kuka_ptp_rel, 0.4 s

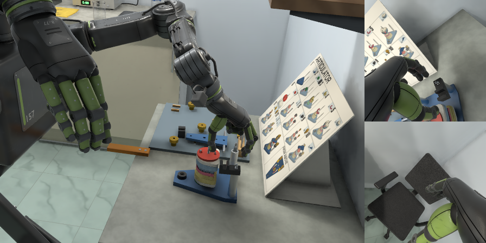R joints 149 61 -96 113 -84 114 -105, 357 -310 379, 0 0 -100, 86 -51 0, 96, tips 15 -12 123, 21 106 124, 4 106 125, -13 107 122, -28 104 102. L joints 107 21 -101 93 68 -80 85, 556 51 143, 0 1 -100, -99 -17 0, 60, tips 15 -10 124, 23 -84 125, 6 -85 125, -10 -40 66, -21 -39 59. Torso joints 380. Base. Camera 583 -726 645, -16 85 -49, 97 22 7

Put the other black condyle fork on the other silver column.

R: PTP_REL {A1 -0.11, A2 0.10, A3 -0.07, A4 0.04, A5 -0.11, A6 -0.11, A7 -0.05}
L: PTP_REL {A1 1.05, A2 5.78, A3 -1.89, A4 10.68, A5 1.77, A6 -14.99, A7 25.38}
L: GRIP(60.6)
